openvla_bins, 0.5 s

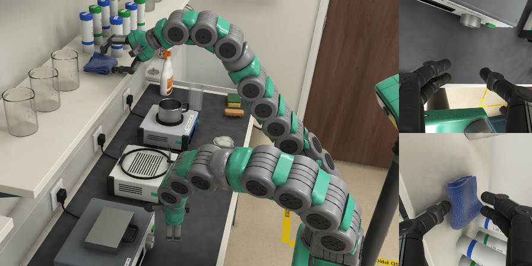R -263 -215 1410, -86 32 40, -47 -80 -38, 44, tips 0 -31 146, 12 30 147, -12 30 147. L -78 279 1419, -7 61 79, 1 -79 61, 41, tips 0 30 145, 12 -29 147, -12 -29 146. Camera 1170, 7 -84 -53

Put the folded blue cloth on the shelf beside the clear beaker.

152 130 123 128 128 128 98 128 128 128 128 128 128 128 128 128 128 128 128 128 128 128 84 128 128 128 128 128 128 128 128 128
